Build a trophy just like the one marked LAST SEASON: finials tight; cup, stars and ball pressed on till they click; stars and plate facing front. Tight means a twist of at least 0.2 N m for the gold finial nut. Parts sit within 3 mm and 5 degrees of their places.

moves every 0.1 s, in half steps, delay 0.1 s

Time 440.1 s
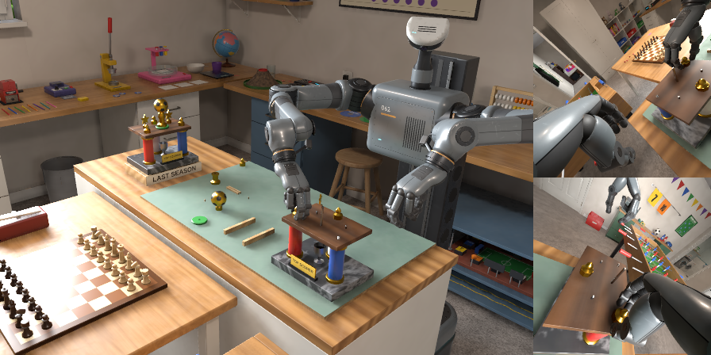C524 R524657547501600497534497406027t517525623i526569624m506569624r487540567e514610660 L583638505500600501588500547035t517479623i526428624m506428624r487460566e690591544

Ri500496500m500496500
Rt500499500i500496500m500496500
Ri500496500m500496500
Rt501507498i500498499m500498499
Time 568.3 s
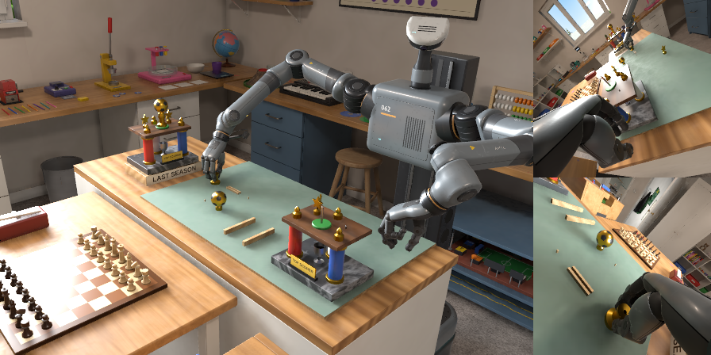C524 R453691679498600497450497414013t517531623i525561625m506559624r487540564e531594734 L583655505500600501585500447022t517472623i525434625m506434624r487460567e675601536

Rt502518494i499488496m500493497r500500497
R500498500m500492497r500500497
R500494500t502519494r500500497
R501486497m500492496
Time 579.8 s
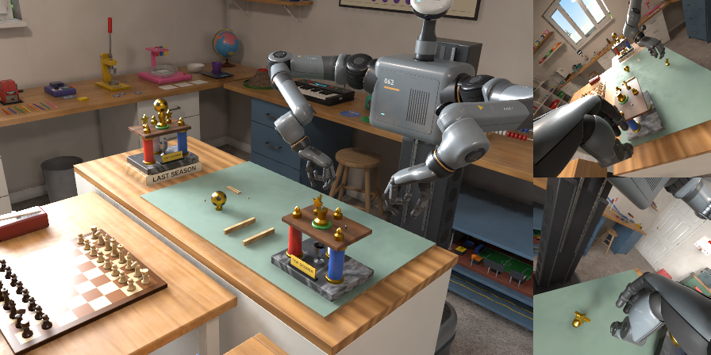C524 R547670622505600498595495468025t517526624i525567625m506567625r487540567e513591710 L583633505500600501585500447022t517472623i525434625m506434624r487460567e675579536

R503524541502490499500
R502514521500494500500
R500506507
R499502503
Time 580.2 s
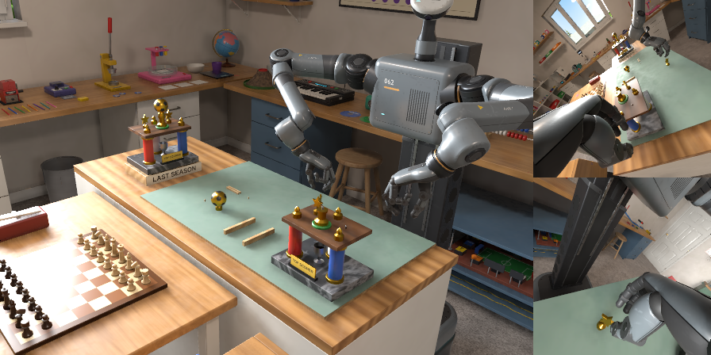C524 R548676632505600498597495476025t517526624i525567625m506567625r487540567e515590714 L583633505500600500585500447022t517472623i525434625m506434624r487460567e675579536

hold
hold
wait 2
R504508499t500505500i500496500m500496500
R506518498t501508498i500496499m500497499r500500499
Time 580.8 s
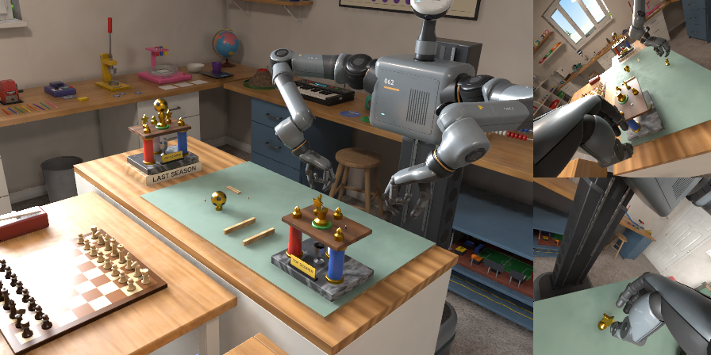C524 R548677632505600498597495476025t517526624i525567625m506567625r487540567e515590715 L583633505500600500585500447022t517472623i525434625m506434624r487460567e675579536

R506530498t500502500i500498500m500498500
R506538498500498500500t500505499i500497499m500497499
R504538499t501514496i499493498m500493498r500500498
R503530501t500502500i500497500m500497500r500500501
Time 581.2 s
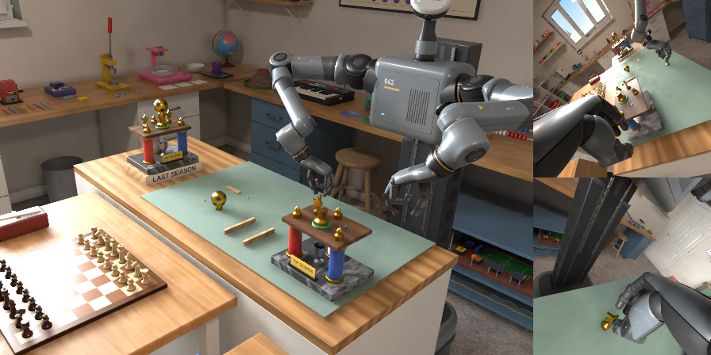C524 R549683632505600498597495477016t517531623i525563624m506563624r487540566e514594713 L583633505500600500585500447022t517472623i525434625m506434624r487460567e675579536

R501518502t500499501i500499501m500497501r500500501
R500508500t499495502i500503501m500502501
Rt501511497i500495499m500495498r500500498
R500500500t503524491i499488496m500489495r500500497
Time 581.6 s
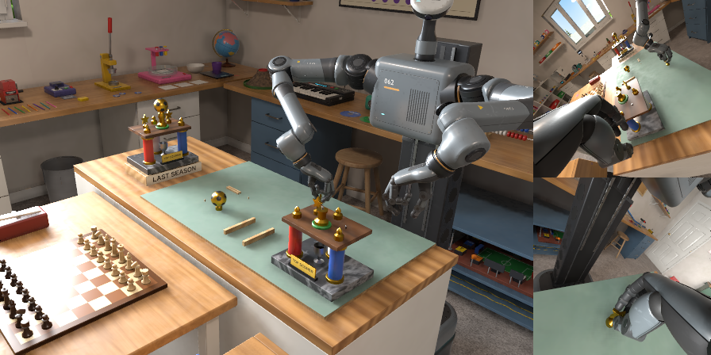C524 R549688632505600498597495477009t517535623i525561624m506559624r487540567e514596712 L583633505500600500585500447022t517472623i525434625m506434624r487460567e675579536

Rt500501501i500497501m500497501r500500501
R500500500t500502499i500498499m500499499r500500501
Rt502515494i499492497m500494497r500500499
Rt504527486i499487494m500489493r500500497
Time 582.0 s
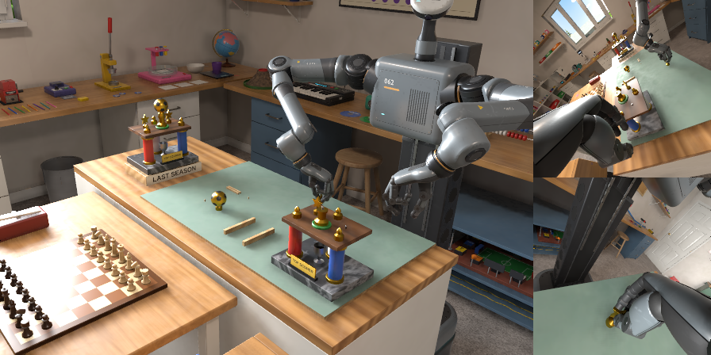C524 R549688632505600498597495477002t517539622i525558624m506557623r487540566e514596712 L583633505500600500585500447022t517472623i525434625m506434624r487460567e675579536

Rt503525487r500500497
Rt503525488i499486494m500487494r500500497
Rr500500497
Rr500500497
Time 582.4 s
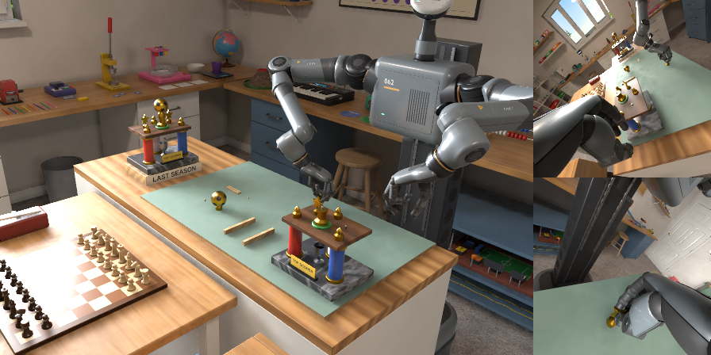C524 R549688632505600498597495477000t517541621i525558624m506557623r487540562e514596712 L583633505500600500585500447022t517472623i525434625m506434624r487460567e675579536

Rr500500497
hold
Rr500501498
hold
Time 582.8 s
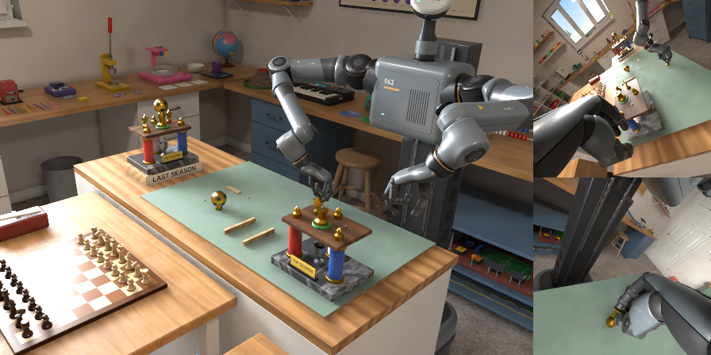C524 R549688632505600498597495477000t517541622i524558624m506556623r487541558e514596712 L583633505500600500585500447022t517472623i525434625m506434624r487460567e675579536

R500496500
R500490500r500501499
R499480496500504500500
R501470490500506500500
R502466477500514500500
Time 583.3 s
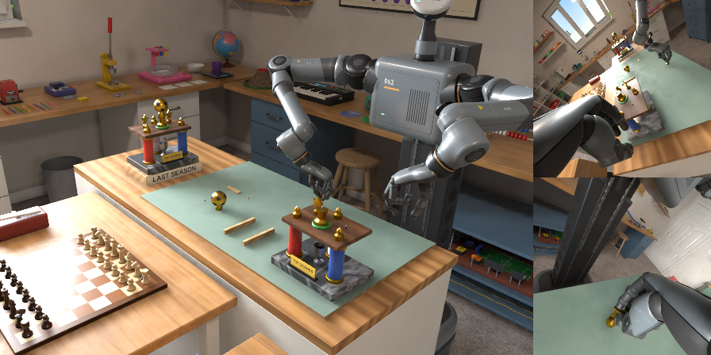C524 R549685631505600498597495476000t517541622i524558624m506556623r487542557e514595712 L583633505500600500585500447022t517472623i525434625m506434624r487460567e675579536

R503464465501522497500
R502464453499528498500
R502466446500532500500
R505466442500536500500e493486483
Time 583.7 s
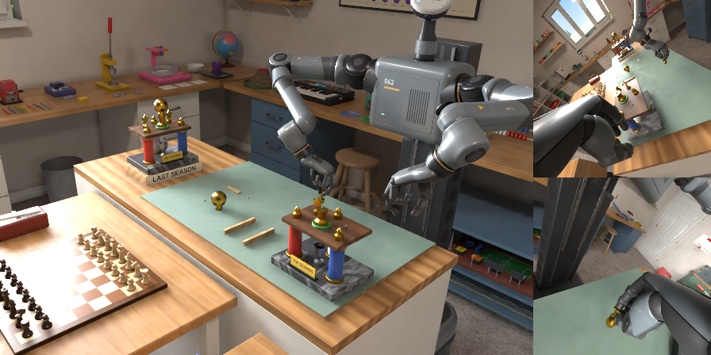C524 R550676622505600497591494459000t517541622i524558624m506556623r487542557e514593711 L583633505500600500585500447022t517472623i525434625m506434624r487460567e675579536

R505468442499536498500
R505468442499536498500
R505468442498536501500
R505468442498536501500
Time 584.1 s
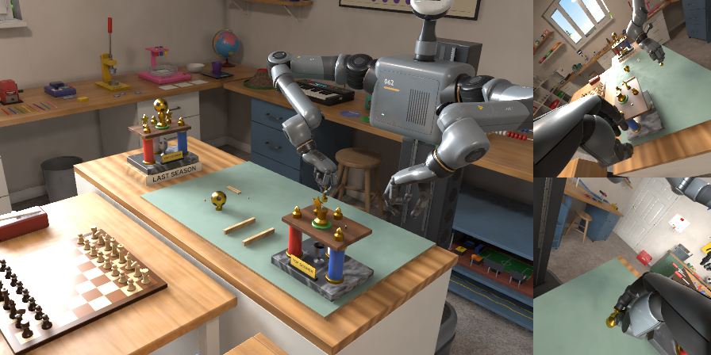C524 R550669609505600496576494435000t517541622i524558624m506556623r487542557e512591706 L583633505500600500585500447022t517472623i525434625m506434624r487460567e675579536

R505466442499536498500
R503468443499536498500
R505468442498536501500
R505468442498536501500
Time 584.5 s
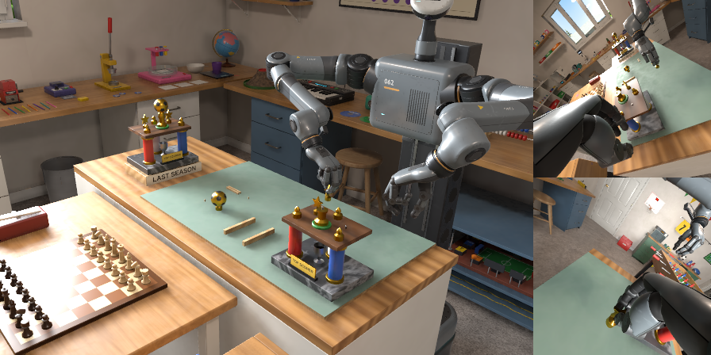C524 R551662596504600495556493417000t517541622i524558624m506556623r487542557e511592700 L583633505500600500585500447022t517472623i525434625m506434624r487460567e675579536

R503468443498536501500
R502468441498536501500
R503468440498536501500
R505468442497536499500
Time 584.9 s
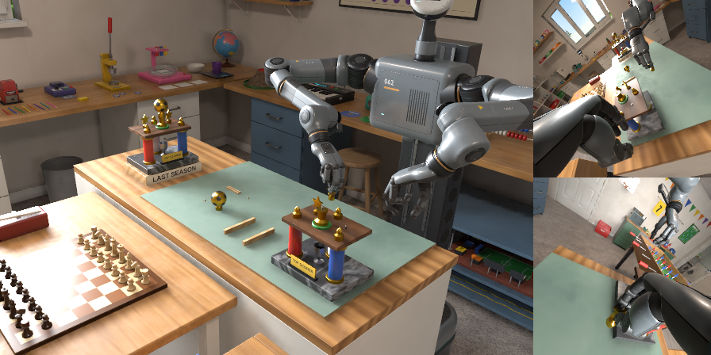C524 R552656585503600494534493406000t517541622i524558624m506556623r487542557e510595694 L583633505500600500585500447022t517472623i525434625m506434624r487460567e675579536

R505468442497536499500
R505466442498536501500
R505468442500536500500
R503468440500536500500
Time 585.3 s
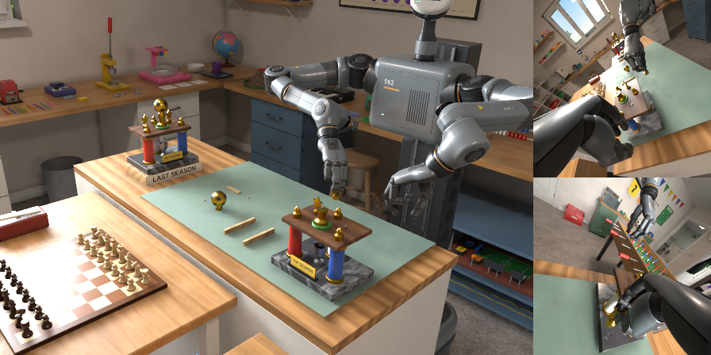C524 R553648572501600493508492401000t517541622i524558624m506556623r487542557e510599682 L583633505500600500585500447022t517472623i525434625m506434624r487460567e675579536

R503468440498536501500
R505468442498536501500
R505470442498536501500
R505476442498536501500
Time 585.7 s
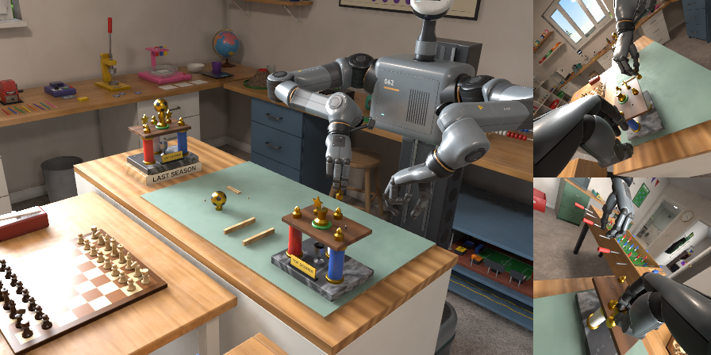C524 R554640557499600492477492403000t517541622i524558624m506556623r487542557e514601662 L583633505500600500585500447022t517472623i525434625m506434624r487460567e675579536

R505484442498536501500e531490427
R505494442498534501500
R505504442498534501500
R504514445500534500500
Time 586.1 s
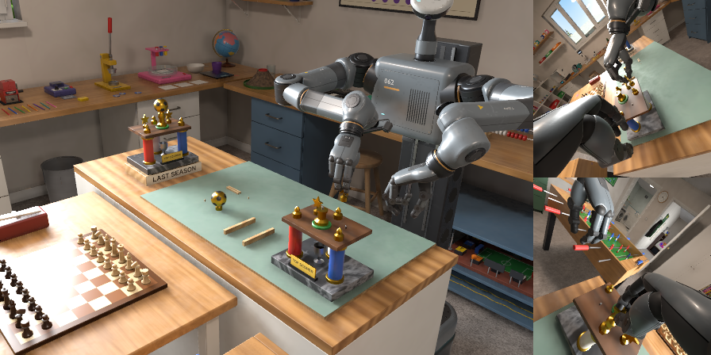C524 R555638544497600493451492413000t517541622i524558624m506556623r487542557e522600646 L583633505500600500585500447022t517472623i525434625m506434624r487460567e675579536

R503520447500532500500
R502522460498524501500
R503520472499516503500
R500512486498510501500
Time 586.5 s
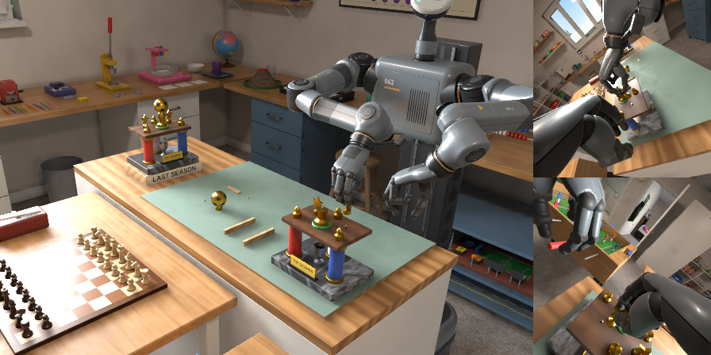C524 R556642533495600494434492425000t517541622i524558624m506556623r487542557e531601636 L583633505500600500585500447022t517472623i525434625m506434624r487460567e675579536

R501506494
hold
R500502500500500500500t504524489m500487493r500501500
hold
